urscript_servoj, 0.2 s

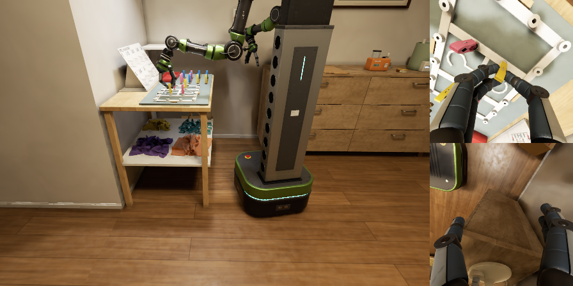R joints -23 55 21 -1 -116 4, 617 0 868, 2 -6 -100, 94 35 0, 126, tips 0 -75 146, 12 74 147, -12 74 147. L joints 83 6 97 -15 -74 -156, 114 673 837, 1 -14 -99, -29 95 -13, 1, tips 0 11 145, 12 -11 147, -12 -4 145. Torso joints 657. Base. Camera -1268 636 1188, 87 -15 -48, -17 -99 0
servoj([-0.4081, 0.9537, 0.3673, -0.0179, -2.0206, 0.0738]) # right
rq_move(0) # right
set_thumb([0.000, -0.075, 0.146]) # right
set_index([0.012, 0.074, 0.147]) # right
set_middle([-0.012, 0.074, 0.147]) # right
servoj([1.4486, 0.0998, 1.6931, -0.2547, -1.2838, -2.7242]) # left
rq_move(253) # left
set_thumb([0.000, 0.011, 0.145]) # left
set_index([0.012, -0.011, 0.147]) # left
set_middle([-0.012, -0.004, 0.145]) # left
set_torso([0.657])
set_base([0.000, 0.000, 0.0000])

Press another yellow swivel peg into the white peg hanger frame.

servoj([-0.4094, 0.9597, 0.3556, -0.0177, -2.0153, 0.0756]) # right
servoj([1.4462, 0.0982, 1.6602, -0.2580, -1.2534, -2.7145]) # left
rq_move(255) # left
set_thumb([0.000, 0.001, 0.140]) # left
set_index([0.012, 0.003, 0.141]) # left
set_middle([-0.012, -0.001, 0.143]) # left
set_base([0.000, 0.000, 0.0001])
